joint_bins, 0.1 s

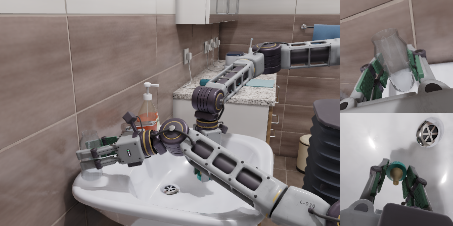R joints 85 0 -100 73 -93 79 -147, 537 141 781, 0 0 -100, 65 -76 0, 42. L joints 27 37 -24 95 -6 -44 50, 790 371 904, 95 18 -25, 19 -98 1, 48. Torso joints 255. Camera 365 999 1246, 30 -90 -30, -95 -32 0

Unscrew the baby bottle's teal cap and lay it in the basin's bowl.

126 127 126 126 127 126 127 65 128 127 128 127 127 129 129 68 128
